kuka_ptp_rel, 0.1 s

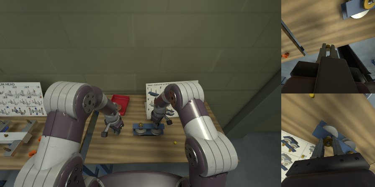R joints -10 28 32 89 0 31 -35, 452 -117 129, 0 0 -100, -72 70 0, 29. L joints -9 9 36 108 0 27 -21, 375 141 174, 1 0 -100, -50 -87 0, 16. Torso joints 805. Base. Camera 25 0 835, 72 -1 -70, -1 -100 0

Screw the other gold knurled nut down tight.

R: PTP_REL {A1 0.08, A2 0.22, A3 -0.15, A4 -0.22, A5 0.23, A6 0.32, A7 11.66}
R: GRIP(0.1)
L: GRIP(0.5)
